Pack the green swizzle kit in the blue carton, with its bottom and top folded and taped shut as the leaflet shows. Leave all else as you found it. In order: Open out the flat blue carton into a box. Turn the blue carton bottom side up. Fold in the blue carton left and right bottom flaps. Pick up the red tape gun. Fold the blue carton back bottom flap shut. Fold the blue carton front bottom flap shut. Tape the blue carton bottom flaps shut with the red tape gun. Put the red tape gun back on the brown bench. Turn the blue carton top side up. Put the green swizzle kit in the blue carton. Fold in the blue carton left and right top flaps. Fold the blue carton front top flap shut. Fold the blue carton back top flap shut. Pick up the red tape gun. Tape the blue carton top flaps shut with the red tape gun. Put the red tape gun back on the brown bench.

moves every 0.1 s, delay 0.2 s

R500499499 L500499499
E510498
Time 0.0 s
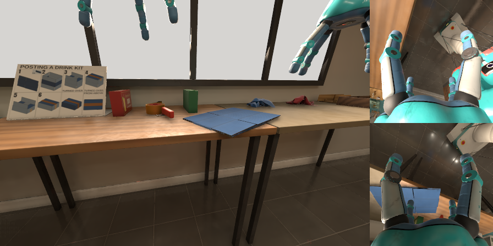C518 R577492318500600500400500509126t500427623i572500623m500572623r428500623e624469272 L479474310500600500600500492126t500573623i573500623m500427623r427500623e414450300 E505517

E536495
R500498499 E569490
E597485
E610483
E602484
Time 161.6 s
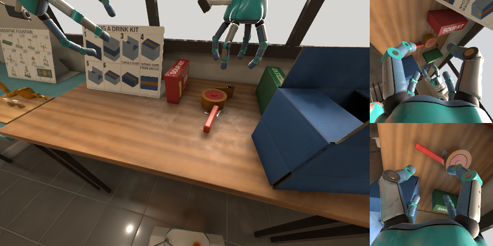C545 R533526337500600500565500576081t500452623i547500623m500548623r452500623e587461290 L454511333558571540443500582079t500546623i546500623m500453623r453500623e365467269 E506544

R500500499e500504500 L500500499e501512500
hold
hold
hold
R498511500500505500500t500502500i498500500m500498500r502500500
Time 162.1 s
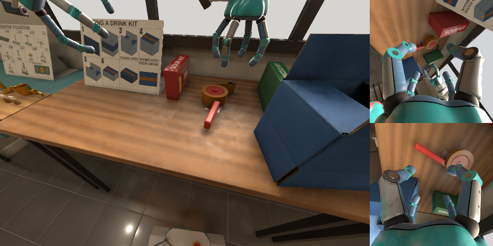C545 R533524337500600500565500576081t500452623i547500623m500548623r452500623e588463290 L454510333558570540443500582079t500546623i546500623m500453623r453500623e365473268 E506544

R496523500500511500500t500505500i495500500m500495500r505500500
R495529500500514500500t500505500
R496528501500514500500t500505500i495500500m500495500r505500500
R496528501500513500500t500501500i498500500m500498500r502500500
R495526502501513500500t500509499i487500498m500487498r513500498
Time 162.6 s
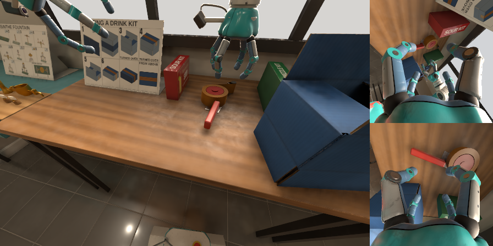C545 R531534337500600500576500565073t500457623i543500623m500544623r456500623e586468291 L454510333558570540443500582079t500546623i546500623m500453623r453500623e365473268 E506544

R495526502501513500500t500502500i498500500m500497500r503500500
R495526501500513500500t500508499i489500498m500489498r511500498
R497527501500513500500t500498501i504500501m500504501r496500501
R497526502501513500500r496500501
R498516501501508500500
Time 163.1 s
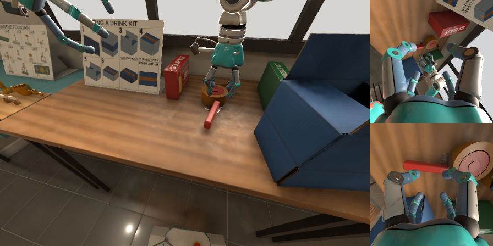C545 R529548338500600500588500547059t500463623i536500622m500536623r464500622e580477291 L454510333558570540443500582079t500546623i546500623m500453623r453500623e365473268 E506544

Rt500498500
Rm500501500
R500498499
R500499499
R500504499
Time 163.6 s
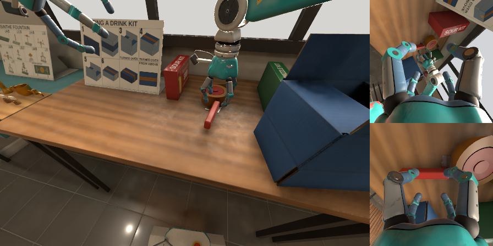C545 R528556339500600501593499536065t500460623i540500623m500540623r461500623e578481291 L454510333558570540443500582079t500546623i546500623m500453623r453500623e365473268 E506544

R500509499
R500514499
R500517499
R500519499
R499519499
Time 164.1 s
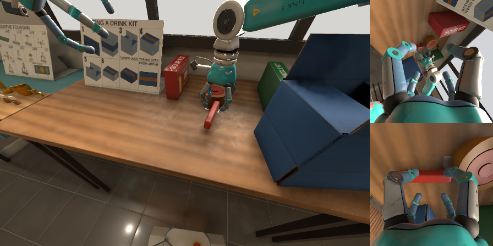C545 R528561339500600501593499536066t500460623i540500623m500540623r461500623e577484290 L454510333558570540443500582079t500546623i546500623m500453623r453500623e365473268 E506544

R499516499
R499513499
R500506499
hold
R500498499
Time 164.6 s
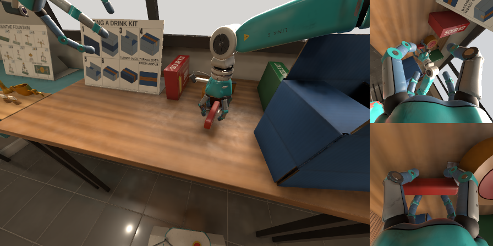C545 R528570339500600500593499536066t500460623i540500623m500540623r461500623e573490289 L454510333558570540443500582079t500546623i546500623m500453623r453500623e365473268 E506544

hold
Rt500505500i496500500m500496500r504500500
Ri495500500m500495500r505500500
Rt500506500i495500500m500495500r505500500
Rt500506500i495500500m500495500r505500500
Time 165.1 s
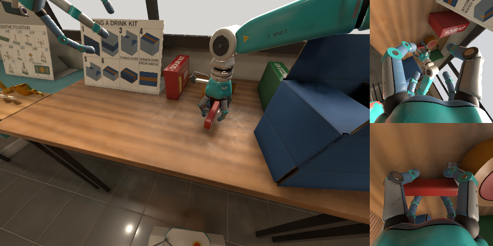C545 R528571339500600501593499536062t500462623i538500623m500538623r462500623e573490289 L454510333558570540443500582079t500546623i546500623m500453623r453500623e365473268 E506544

Rt500506500i495500500m500494500r505500500
Rt500506500i494500500m500494500r506500500
Rt500506500i494500500m500494500r506500500
Rt500506500i494500500m500494500r506500500
Rt500506500i494500500m500494500r506500500
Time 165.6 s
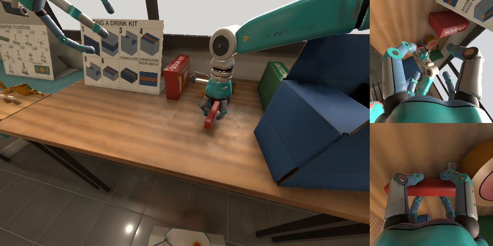C545 R528571339500600501593499536045t500472623i531500623m500530623r470500623e573490289 L454510333558570540443500582079t500546623i546500623m500453623r453500623e365473268 E506544

Rt500506500i494500500m500494500r506500500
Rt500501500i494500500m500494500r506500500
Ri494500500m500499500r503500500
Rt500503499i498500499m500497499r503500499
Rt500516493i482500491m500480491r519500491
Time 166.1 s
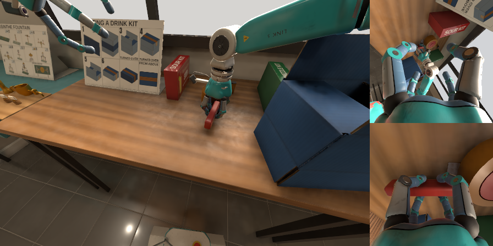C545 R528571339500600501593499536033t500477624i523500624m500524624r476500624e573490289 L454510333558570540443500582079t500546623i546500623m500453623r453500623e365473268 E506544

Rt500527485i467500478m500465478r534500478
Rt500533477i459500466m500458465r542500465
Rt500531478i460500468m500459467r541500467
hold
Rt500530479
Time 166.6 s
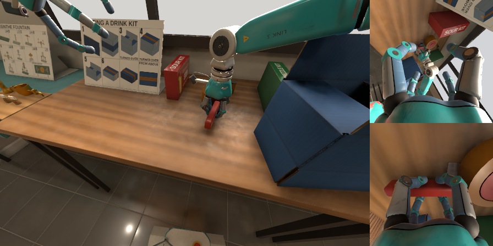C545 R528571339500600501593499536027t500480623i520500622m500521623r479500623e573490288 L454510333558570540443500582079t500546623i546500623m500453623r453500623e365473268 E506544

hold
R499496500
hold
R499497499500500501500
R500497499
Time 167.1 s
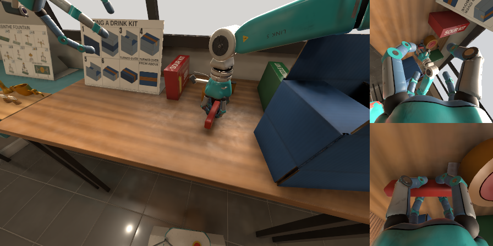C545 R528571339501600500593499536027t500481622i520500622m500521623r479500623e572490289 L454510333558570540443500582079t500546623i546500623m500453623r453500623e365473268 E506544

hold
R500495499
R500492499
R500488499
R500484499
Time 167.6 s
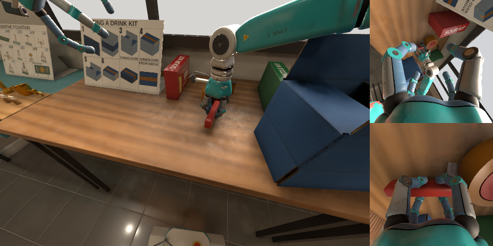C545 R528570339500600500593500536027t500481622i520500622m500521623r479500623e573490289 L454510333558570540443500582079t500546623i546500623m500453623r453500623e365473268 E506544

R500482500
R500482500
R500484499
R500484499
R501488499
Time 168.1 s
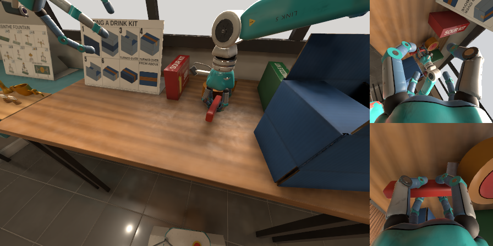C545 R528563339500600499593501536027t500481622i520500623m500521623r479500623e575486289 L454510333558570540443500582079t500546623i546500623m500453623r453500623e365473268 E506544

R501493499502500499500
hold
hold
hold
hold
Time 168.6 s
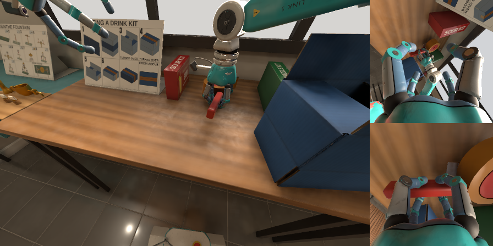C545 R528560338500600500593500536027t500481622i520500623m500521623r479500623e577484290 L454510333558570540443500582079t500546623i546500623m500453623r453500623e365473268 E506544

hold
R499497500502500500500t500529480i461500467m500459466
hold
R500497499
hold
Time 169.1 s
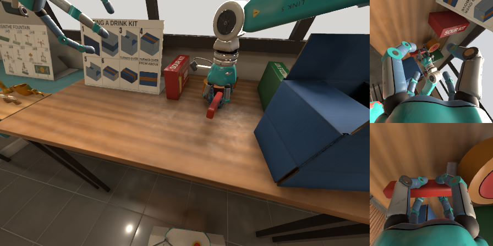C545 R528560339500600500593500536027t500481622i520500623m500521623r479500623e577484290 L454510333558570540443500582079t500546623i546500623m500453623r453500623e365473268 E506544

hold
hold
R498494500 L500494499
R498488500e498490500 L500488499e501498500
R499480499e498482500 L500482499e500495500
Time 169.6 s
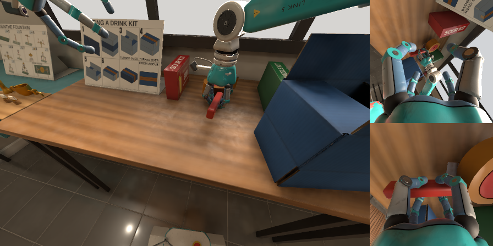C545 R528560339500600500593500536027t500481622i520500623m500521623r479500623e577484290 L454510333558570540443500582079t500546623i546500623m500453623r453500623e365473268 E506544

R500475499e499476500 L500477498e501489499
R500472499e500474500 L500474498e501484500
R500468500e501471501 L500469499e501482500
R500469500e501472501 L500471499e501482500
R500471499e501474500 L500472499e501482500
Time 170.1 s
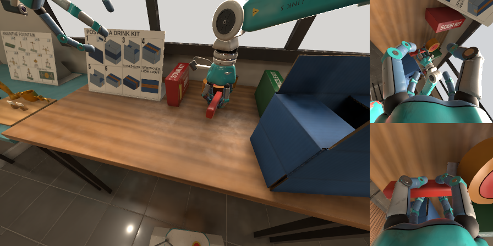C545 R528560339500600500593500536027t500481622i520500623m500521623r479500623e576485290 L454509333558570540443500582079t500546623i546500623m500453623r453500623e365479268 E506544

R500474499e500476500 L500475498e501483500
R500474499e500476500 L500476498e501483500
R499474499e500476500 L500475499e501482500
R500474499e500476500 L499475499e501482500
R500474499e500476500 L500475498e501482500
